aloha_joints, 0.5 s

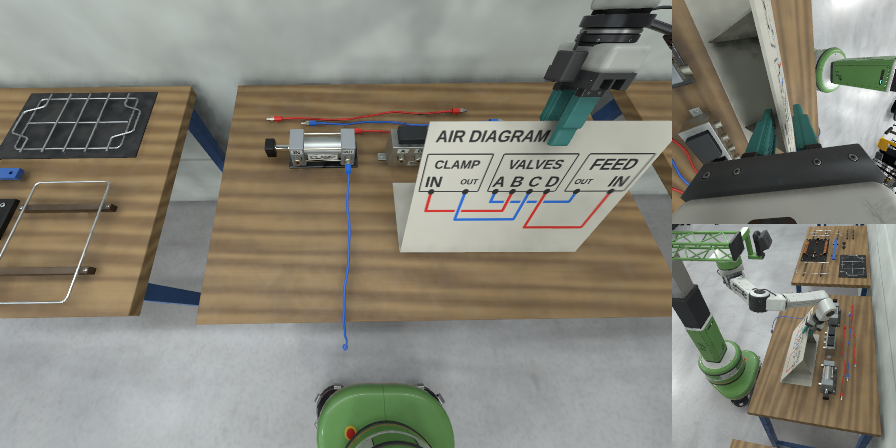R joints 52 102 -106 91 119 -99 -56, 785 -168 1108, -50 0 -87, -87 -1 50, 27. Torso joints 537. Base. Head 0 69. Camera 498 195 1432, 36 0 -93, 0 -100 0
[0.909, 1.780, -1.857, 1.582, 2.076, -1.724, -0.985, 0.28, 0.537, 0.000, 0.000, 0.000, 0.000, 1.201]

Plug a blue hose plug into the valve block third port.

[0.932, 1.759, -1.878, 1.633, 2.051, -1.685, -0.964, 0.28, 0.537, 0.000, 0.000, 0.000, 0.000, 1.201]
